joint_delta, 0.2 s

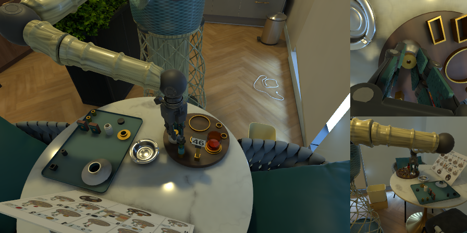R joints 82 43 77 108 78 74 -135, 678 -134 824, -1 1 -100, -38 93 1, 21. Torso joints 715. Camera 1169 -229 1431, -68 13 -72, 22 98 -3

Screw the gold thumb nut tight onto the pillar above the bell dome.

R486501517498494513750494 T502
